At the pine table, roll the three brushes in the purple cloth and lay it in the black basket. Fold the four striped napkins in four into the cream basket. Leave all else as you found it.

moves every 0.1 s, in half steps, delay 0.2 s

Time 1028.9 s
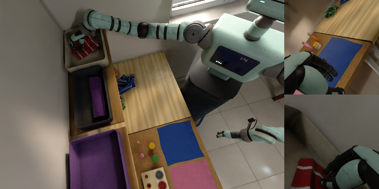C566 R396636387468594489410466471007t513530605i518549605m503550605e491638419 L603700269500600500600500497024t512479605i518442606m503442606e699653267

R502504501
R503504503
R505500510
R508500515t500499500
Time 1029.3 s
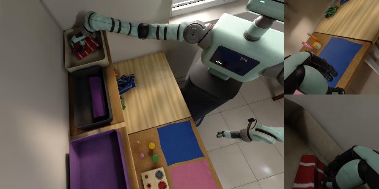C566 R396639387468594489411466471007t513530605i518549605m503550605e491639419 L603700269500600500600500497024t512479605i518442606m503442606e699653267

R508498520
R507498522t499497500
R508498520t499496500
R508496520t498496500
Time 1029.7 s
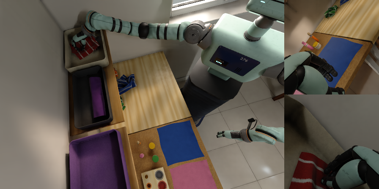C566 R397639390467594489411466471004t514532604i518549605m503550605e492640422 L603700269500600500600500497024t512479605i518442606m503442606e699653267

R509496518t498495501
R509498518
R509498518t499498501i500499500
R508498520t500503499i500497499m500499500
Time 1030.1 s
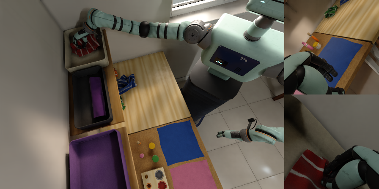C566 R398639394467594489411466471007t513530604i518549605m503550605e493641425 L603700269500600500600500497024t512479605i518442606m503442606e699653267

R508498520t501508498i500494498m500498499
R509496518t501506498
R507486511t500497501i500503501m500500501
R505476504m500501501
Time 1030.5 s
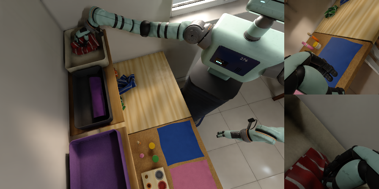C566 R400639398468594489411466471002t513532603i518546604m503549605e495641427 L603700269500600500600500497024t512479605i518442606m503442606e699653267

R504472499
R504472501
R504472501
R506472502
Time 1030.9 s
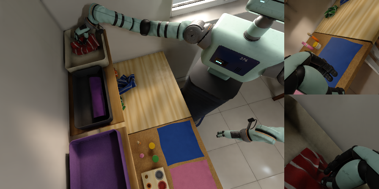C566 R400636399468594489411466471006t513530604i518549605m503549605e494639428 L603700269500600500600500497024t512479605i518442606m503442606e699653267

R523468501503500497500
R542462500502500494500
R549460500503500492500
R549458498503500491500
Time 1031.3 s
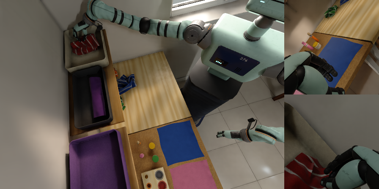C566 R402630400469594490410467471007t513530604i518549605m503549605e494636428 L603700269500600500600500497024t512479605i518442606m503442606e699653267

R549460498503500491500
R547460499503500491500
R547460499501500490500
R545462498501500492500
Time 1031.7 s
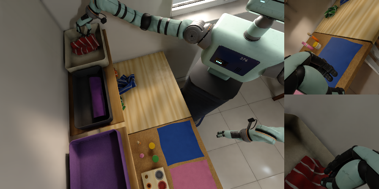C566 R412622399474596492408473471007t513530604i518549605m503549605e495632432 L603700269500600500600500497024t512479605i518442606m503442606e699653267

R528476499502500494500
hold
hold
hold
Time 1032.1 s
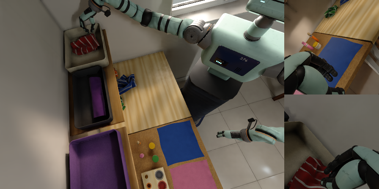C566 R421616399479598493407478471007t513530604i518549605m503549605e496628434 L603700269500600500600500497024t512479605i518442606m503442606e699653267

R504496501
R504498501t500497500i500503500m500503500
R501510504502498494500t500491500i500508500m500509500
R495524509504496487500t500486500i500513500m500513500
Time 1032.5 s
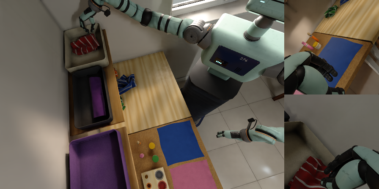C566 R420616399480598493407479470007t513530604i518549605m503549605e496627434 L603700269500600500600500497024t512479605i518442606m503442606e699653267

R492530510505496485500t500486500i500514500m500513500e494500487
R490530509505496485500m500509500e494502485
R490530509504496487500m500505500e493494489
R492530510506496487500e496494492
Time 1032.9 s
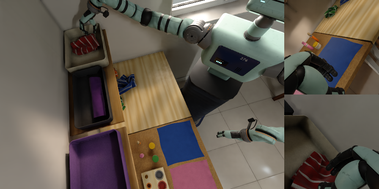C566 R420621400488599496406487468030t513518604i518561605m503561605e496627433 L603700269500600500600500497024t512479605i518442606m503442606e699653267

R492530510507494485500
R493530508504496487500
R496522505503498492500
R501516504
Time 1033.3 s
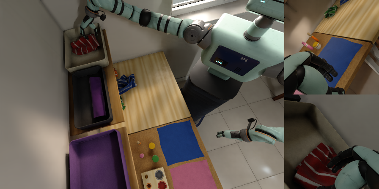C566 R417629402500600500407500464039t513513604i518566605m503565605e494625430 L603700269500600500600500497024t512479605i518442606m503442606e699653267

R503514503
R504514501
R502514501
R501514503
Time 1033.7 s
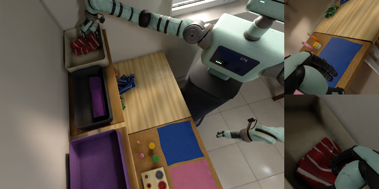C566 R416634403503600501407503463040t513513604i518566605m503565605e494627430 L603700269500600500600500497024t512479605i518442606m503442606e699653267

R502510501
R504506501
R504506501
R504506501
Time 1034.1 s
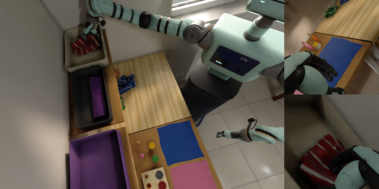C566 R416637403503600501407503463040t513513604i518566605m503565605e495629430 L603700269500600500600500497024t512479605i518442606m503442606e699653267

R504506501
R502504501
hold
R504500499
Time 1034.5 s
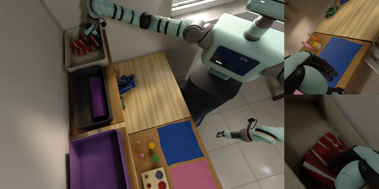C566 R416639404503600501407503463040t513513604i518566605m503565605e495631431 L603700269500600500600500497024t512479605i518442606m503442606e699653267

hold
R502500501
hold
Rt500503500i500497500m500498500
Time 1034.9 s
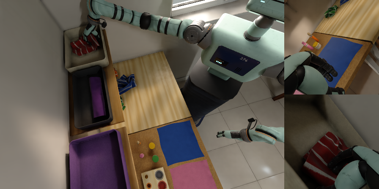C566 R416639404503600501407503463040t513513604i518566605m503565605e495631431 L603700269500600500600500497024t512479605i518442606m503442606e699653267

Rt500505500i500495500m500495500
Rt500505500
Rt500505500i500495500m500495500
Rt500504500i500495500m500495500
Rt500504500i500495500m500495500
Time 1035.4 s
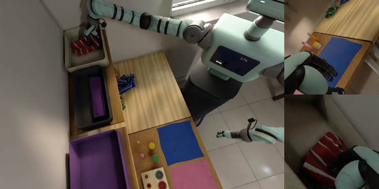C566 R416639403503600501407503463032t513517604i518563605m503561605e495631431 L603700269500600500600500497024t512479605i518442606m503442606e699653267

Rt500504500i500495500m500495500
Rt500504500i500494500m500495500
Rt500504500i500494500m500495500
Rt500504500i500494500m500495500
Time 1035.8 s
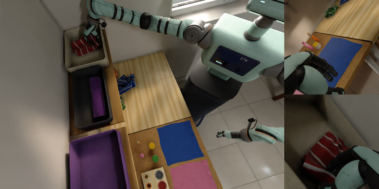C566 R416639403503600501407503463023t513522604i518559606m503556605e495631431 L603700269500600500600500497024t512479605i518442606m503442606e699653267

Rt500504500i500493500m500495500
Rt500504500i500493499m500495500
Rt499504500i500492499m500495500
Rt499504500i500493499m500495500
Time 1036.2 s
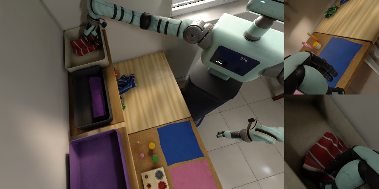C566 R416639403503600501407503463013t513526605i518554606m503550605e495631431 L603700269500600500600500497024t512479605i518442606m503442606e699653267

Rt500505500m500495500
Rt500506500i500495500m500495500
Rt500507500i500495500m500494500
Rt500505500i500495500m500494500
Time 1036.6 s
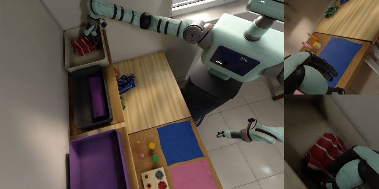C566 R416640403503600501407503463005t513529605i518547605m503545606e495631431 L603700269500600500600500497024t512479605i518442606m503442606e699653267

Rt500503499i500494499m500494499
Ri500493498m501498498
Rt501512497i500496499m501496498
Rt501517496i499495498m501495498
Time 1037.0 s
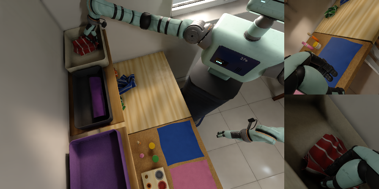C566 R416639403503600501407503463002t512528606i518543606m503542607e495631431 L603700269500600500600500497024t512479605i518442606m503442606e699653267

Rt501519495i499494498m500494498
hold
Ri499493497
Ri499492497m501494497
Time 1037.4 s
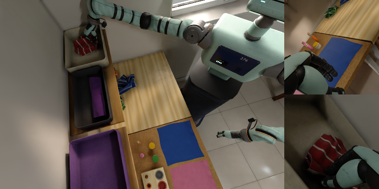C566 R416639404503600501407503463000t512530606i518543606m503541607e495631431 L603700269500600500600500497024t512479605i518442606m503442606e699653267

Rt502517495
R499496502
R499492502499502502500
R500488500m501493497
R500486500499500504500
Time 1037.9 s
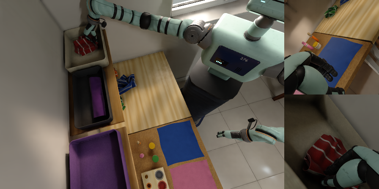C566 R416639404503600501407503463000t512531606i518542606m503541607e495631431 L603700269500600500600500497024t512479605i518442606m503442606e699653267

R502484501499500504500
R502484501t501517495
R502484501499502502500
R500484500499502504500
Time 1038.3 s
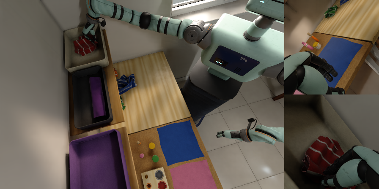C566 R415637403501600500407501464000t512531606i518542606m504541607e495630431 L603700269500600500600500497024t512479605i518442606m503442606e699653267

R494476500497502509500
R488470498495504515500
R488468498494504517500
R488468498495504515500
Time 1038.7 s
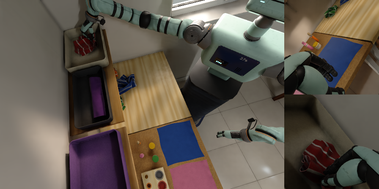C566 R414633403496600499406496466000t512531606i518543606m504541607e495629431 L603700269500600500600500497024t512479605i518442606m503442606e699653267

R486468497495504515500
R486468497494504517500
R488468498494502517500
R488468498494502517500
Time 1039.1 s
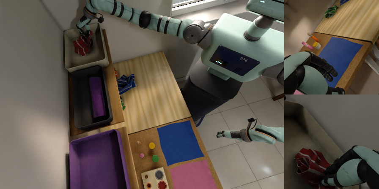C566 R410627402484599495406483469000t512531606i518543606m504541607e494628430 L603700269500600500600500497024t512479605i518442606m503442606e699653267

R486470497495504515500
R486468497495504515500
R486466497494504517500
R485464499496504518500
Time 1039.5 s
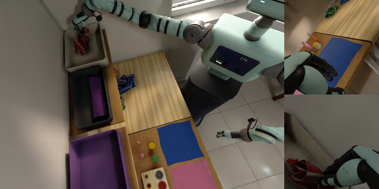C566 R406621402472596491408471472000t512531606i518542606m504541607e494628429 L603700269500600500600500497024t512479605i518442606m503442606e699653267

R485462499497504516500
R486462497495504515500
R484462497496504518500
R484462497496504518500
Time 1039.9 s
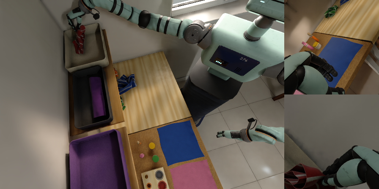C566 R401613401461591489412459476000t512531606i518542606m504541607e493626428 L603700269500600500600500497024t512479605i518442606m503442606e699653267

R486464497496504518500
R486464497496504518500
R484464497495502515500
R488466498496502513500
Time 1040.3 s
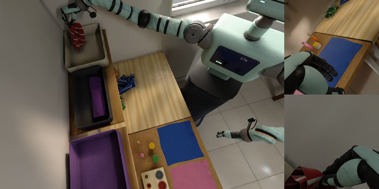C566 R397606400449585488417448480000t512531606i518542606m504541607e493624426 L603700269500600500600500497024t512479605i518442606m503442606e699653267

R496480499499502510500
hold
hold
hold
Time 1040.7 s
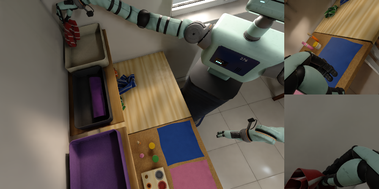C566 R394601399442581487421441482000t512531606i518542606m504541607e492623425 L603700269500600500600500497024t512479605i518442606m503442606e699653267

hold
hold
hold
hold
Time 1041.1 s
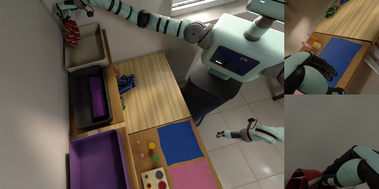C566 R394601399442581487421441482000t512531606i518542606m504541607e492623425 L603700269500600500600500497024t512479605i518442606m503442606e699653267

R504494501
hold
hold
hold
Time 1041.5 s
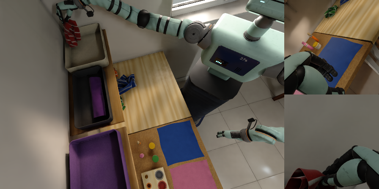C566 R394601399442581487421441482000t512531606i518542606m504541607e492623425 L603700269500600500600500497024t512479605i518442606m503442606e699653267

hold
hold
hold
R518496504499500497500
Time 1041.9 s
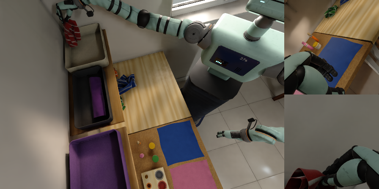C566 R394601399442581487421441482000t512531606i518542606m504541607e492623425 L603700269500600500600500497024t512479605i518442606m503442606e699653267

R533496507500500494500
R539496509503500492500
R539496509503500492500
R537496508501500492500
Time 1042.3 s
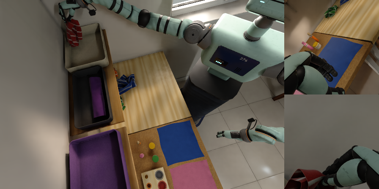C566 R398601400445582487420443482000t512531606i518542606m504541607e493624427 L603700269500600500600500497024t512479605i518442606m503442606e699653267

R537496508501500492500
R537496508503500492500
R537496510503500492500
R537496510501500492500
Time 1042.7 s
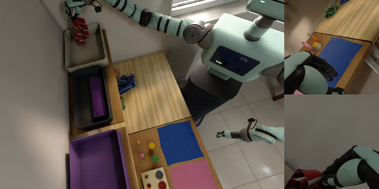C566 R406601402449585488417448481000t512531606i518542606m504541607e495626431 L603700269500600500600500497024t512479605i518442606m503442606e699653267

R537496508501500492500
R532498506503500492500
R525500506503500492500
R521500505503500492500
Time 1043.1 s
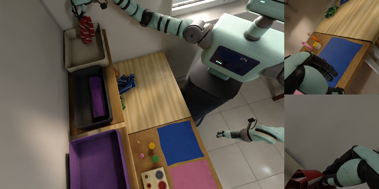C566 R413601404454588489414453481000t512531606i518542606m504541607e496628433 L603700269500600500600500497024t512479605i518442606m503442606e699653267

R521500505502500494500
R523500506500500494500
R523502506501500492500
R523502506503500492500
